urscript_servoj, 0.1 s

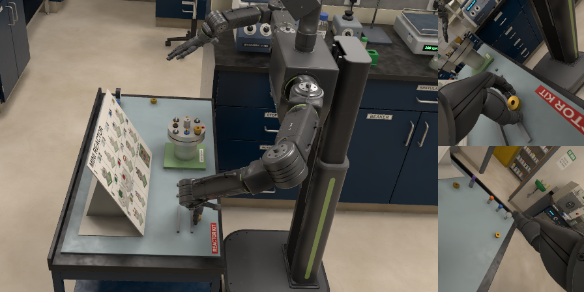R joints 94 99 -95 133 66 -60 39, 407 -369 209, 0 -1 -100, 100 1 0, 23, tips 46 87 62, 23 120 82, 4 126 89, -15 122 82, -33 103 72. L joints 89 75 -124 99 129 -55 -102, 373 330 30, 0 0 -100, 18 98 0, 35, tips 12 -16 105, 20 -63 106, 5 -63 106, -8 -34 55, -18 -33 50. Torso joints 730. Base. Camera 452 1534 1146, -8 -82 -57, -100 4 8
servoj([1.6470, 1.7320, -1.6561, 2.3171, 1.1550, -1.0460, 0.6857]) # right
rq_move(181) # right
set_thumb([0.046, 0.087, 0.062]) # right
set_index([0.023, 0.120, 0.082]) # right
set_middle([0.004, 0.126, 0.089]) # right
set_ring([-0.015, 0.122, 0.082]) # right
set_little([-0.033, 0.103, 0.072]) # right
servoj([1.5569, 1.3103, -2.1606, 1.7207, 2.2585, -0.9517, -1.7729]) # left
rq_move(145) # left
set_thumb([0.012, -0.016, 0.105]) # left
set_index([0.020, -0.063, 0.106]) # left
set_middle([0.005, -0.063, 0.106]) # left
set_ring([-0.008, -0.034, 0.055]) # left
set_little([-0.018, -0.033, 0.050]) # left
set_torso([0.730])
set_base([0.000, 0.000, 0.0000])

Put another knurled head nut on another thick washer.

rq_move(180) # right
set_middle([0.004, 0.129, 0.085]) # right
set_little([-0.034, 0.102, 0.072]) # right
servoj([1.5577, 1.3108, -2.1618, 1.7208, 2.2586, -0.9503, -1.7740]) # left
rq_move(170) # left
set_thumb([0.012, -0.020, 0.105]) # left
set_index([0.020, -0.057, 0.106]) # left
set_middle([0.005, -0.059, 0.106]) # left
set_ring([-0.009, -0.034, 0.054]) # left
set_little([-0.017, -0.033, 0.050]) # left
set_base([0.000, 0.000, -0.0001])
